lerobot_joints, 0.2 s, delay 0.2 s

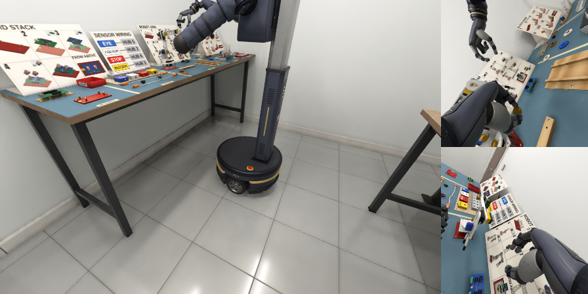R joints 80 36 -63 65 100 -60 -33, 700 -162 1103, 15 21 -97, 56 79 26, 34, tips 15 23 124, 23 71 125, 6 71 125, -10 40 66, -21 39 60. L joints 51 25 -70 112 10 -64 42, 548 -30 962, 43 -6 -90, -71 59 -38, 6, tips 15 -32 124, 16 -61 125, 7 -45 63, -10 -42 56, -22 -41 51. Torso joints 728. Base. Camera -370 1203 1127, 39 -73 -55, -88 -48 2
{"right_j1.pos": 79.8, "right_j2.pos": 35.8, "right_j3.pos": -62.7, "right_j4.pos": 65.3, "right_j5.pos": 99.7, "right_j6.pos": -60.4, "right_j7.pos": -33.3, "right_grip.pos": 35, "right_thumb_x.pos": 14.6, "right_thumb_y.pos": 22.7, "right_thumb_z.pos": 124.2, "right_index_x.pos": 23.5, "right_index_y.pos": 71.1, "right_index_z.pos": 125.1, "right_middle_x.pos": 6.4, "right_middle_y.pos": 71.3, "right_middle_z.pos": 124.9, "right_ring_x.pos": -9.6, "right_ring_y.pos": 40.1, "right_ring_z.pos": 65.9, "right_little_x.pos": -21.5, "right_little_y.pos": 39.4, "right_little_z.pos": 59.8, "left_j1.pos": 51.2, "left_j2.pos": 25.2, "left_j3.pos": -70.3, "left_j4.pos": 112.3, "left_j5.pos": 9.8, "left_j6.pos": -63.9, "left_j7.pos": 41.7, "left_grip.pos": 6, "left_thumb_x.pos": 15.2, "left_thumb_y.pos": -31.8, "left_thumb_z.pos": 124.0, "left_index_x.pos": 15.7, "left_index_y.pos": -61.2, "left_index_z.pos": 125.3, "left_middle_x.pos": 6.8, "left_middle_y.pos": -44.5, "left_middle_z.pos": 63.1, "left_ring_x.pos": -10.0, "left_ring_y.pos": -41.5, "left_ring_z.pos": 56.4, "left_little_x.pos": -21.5, "left_little_y.pos": -41.3, "left_little_z.pos": 51.2, "t1.pos": 728.2, "forward.pos": 0.0, "left.pos": 0.0, "turn_left.pos": 0.0}

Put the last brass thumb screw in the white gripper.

{"right_j1.pos": 79.7, "right_j2.pos": 35.9, "right_j3.pos": -62.8, "right_j4.pos": 65.3, "right_j5.pos": 99.7, "right_j6.pos": -60.3, "right_j7.pos": -33.3, "right_grip.pos": 35, "right_thumb_x.pos": 14.6, "right_thumb_y.pos": 22.8, "right_thumb_z.pos": 124.2, "right_index_x.pos": 23.5, "right_index_y.pos": 70.4, "right_index_z.pos": 125.1, "right_middle_x.pos": 6.4, "right_middle_y.pos": 71.4, "right_middle_z.pos": 124.9, "right_ring_x.pos": -9.6, "right_ring_y.pos": 40.2, "right_ring_z.pos": 66.4, "right_little_x.pos": -21.3, "right_little_y.pos": 39.4, "right_little_z.pos": 59.9, "left_j1.pos": 42.5, "left_j2.pos": 24.9, "left_j3.pos": -71.1, "left_j4.pos": 115.8, "left_j5.pos": -26.9, "left_j6.pos": -60.2, "left_j7.pos": 51.9, "left_grip.pos": 0, "left_thumb_x.pos": 16.2, "left_thumb_y.pos": -38.7, "left_thumb_z.pos": 122.0, "left_index_x.pos": 16.7, "left_index_y.pos": -54.2, "left_index_z.pos": 123.3, "left_middle_x.pos": 6.7, "left_middle_y.pos": -44.7, "left_middle_z.pos": 62.8, "left_ring_x.pos": -10.6, "left_ring_y.pos": -43.2, "left_ring_z.pos": 55.7, "left_little_x.pos": -21.2, "left_little_y.pos": -41.3, "left_little_z.pos": 51.2, "t1.pos": 729.1, "forward.pos": 0.0, "left.pos": 0.0, "turn_left.pos": 0.0}
